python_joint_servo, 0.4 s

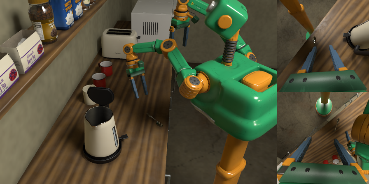R joints 140 -8 -102 40 -43 115 -126, 331 6 386, 0 0 -100, 0 100 0, 80. L joints 113 -22 126 66 43 98 144, 343 217 181, -46 3 -89, 6 100 0, 44. Torso joints 907. Camera -464 846 903, 66 -50 -57, -60 -80 0
right.servo_j([2.440, -0.143, -1.772, 0.703, -0.743, 2.008, -2.195])
right.gripper.move(0.080)
left.servo_j([1.969, -0.392, 2.200, 1.160, 0.747, 1.706, 2.514])
left.gripper.move(0.044)
torso.move(0.907)

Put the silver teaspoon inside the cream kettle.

right.servo_j([2.439, -0.142, -1.773, 0.705, -0.743, 2.006, -2.195])
left.servo_j([1.824, -0.433, 2.281, 1.110, 0.816, 1.580, 2.643])
left.gripper.move(0.041)
